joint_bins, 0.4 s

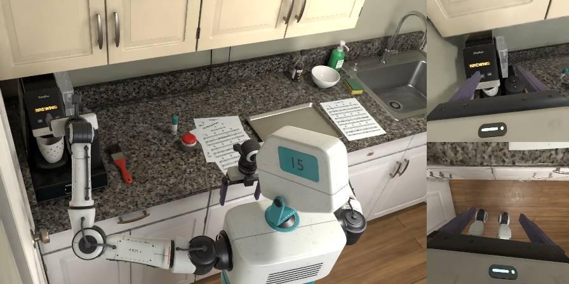R joints 92 18 -82 107 -85 98 -90, 372 -21 63, 0 0 -100, 0 -100 0, 128. L joints 103 76 -61 84 74 -72 12, 589 556 373, 87 12 -47, 13 -99 0, 104. Torso joints 354. Base. Camera -609 543 1402, 67 -28 -69, -28 -95 12

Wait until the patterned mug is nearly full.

128 128 128 127 128 128 128 255 137 159 146 167 145 98 135 207 128 128 128 128
